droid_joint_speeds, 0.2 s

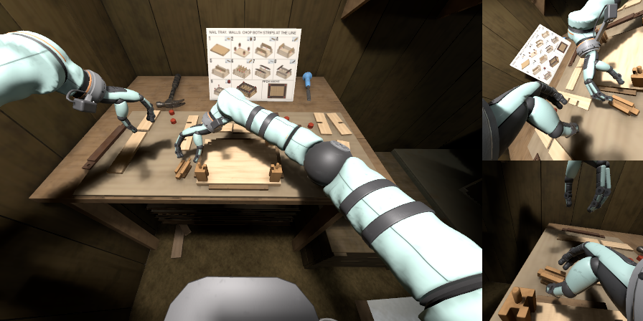R joints 84 9 -54 49 134 -81 7, 485 170 75, -57 22 -79, 31 95 4, 40, tips 13 13 105, 17 65 105, 3 65 105. L joints 78 89 -55 112 113 -70 35, 512 271 181, -1 0 -100, -87 50 0, 40, tips 13 -13 104, 18 -66 106, 4 -65 105. Torso joints 224. Base. Head 1 42. Camera 154 3 463, 63 1 -77, 1 -100 0

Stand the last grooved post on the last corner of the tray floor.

[0.31, -0.51, 0.04, -0.96, 0.10, -0.31, -0.29, 0.50, 0.000, 0.000, 0.000, 0.000, 0.000, 0.000, 0.000, 0.000, 0.000, 0.01, -0.01, 0.00, 0.00, -0.01, -0.01, 0.02, 0.51, 0.000, 0.000, 0.000, 0.000, 0.000, 0.000, 0.000, 0.000, 0.000, 0.000, 0.000, 0.000, 0.00, 0.00, 0.00]
